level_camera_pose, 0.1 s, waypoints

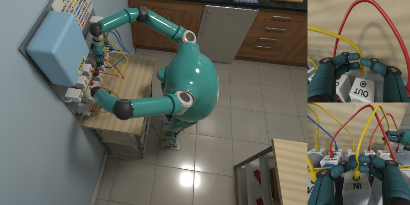R -334 967 829, -9 99 -13, -2 -13 -99, 0, tips 0 -11 130, 12 6 132, -12 6 131. L -320 1145 653, -1 94 35, -32 32 -89, 0, tips 0 11 131, 12 -5 131, -12 -4 131. Base. Camera 2109, 0 88 48, 100 0 0
R417742457491599487498487401000t500500500i500500500m500500500 L420786413499594535468532411000t500500500i500500500m500500500 B500500500

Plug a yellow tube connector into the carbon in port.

R415742458492599487497487401000t500506497i500494496m500495497 L420786413499594535469533411000t500492495i500505497m500506497
